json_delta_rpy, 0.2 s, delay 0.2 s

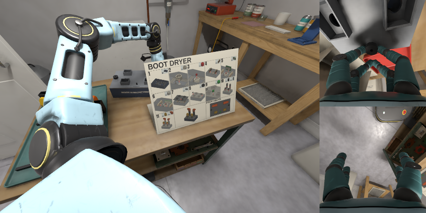R 382 -260 184, 0 0 -100, 0 100 0, 112, tips 19 -66 131, 19 66 131, -19 66 131, -19 -66 131. L 552 430 96, 14 -22 -97, 85 52 0, 20, tips 20 16 129, 19 -21 130, -19 -4 131, -19 5 131. Base. Head 42 48. Camera 112 53 472, 49 45 -75, 67 -74 0

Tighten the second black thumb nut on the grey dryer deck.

{"left": {"position": {"x": 0.0, "y": 0.0, "z": -0.1}, "rotation": {"roll": 0.2, "pitch": 0.0, "yaw": -3.2}, "grip": 0.05}}
